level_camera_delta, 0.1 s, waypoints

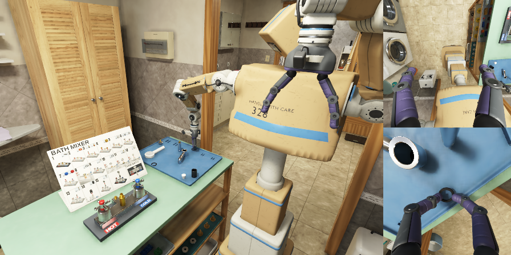R 25 729 1303, 0 100 0, -14 0 99, 18, tips 0 -17 145, 0 17 146. L 243 164 452, -1 100 -1, -78 0 62, 126, tips 0 75 146, 0 -74 147. Base. Camera 759, 0 40 91, 100 -1 0

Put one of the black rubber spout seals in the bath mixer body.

R494476489500500500485t500506499i500490497 L500500500500500500500 B500500500
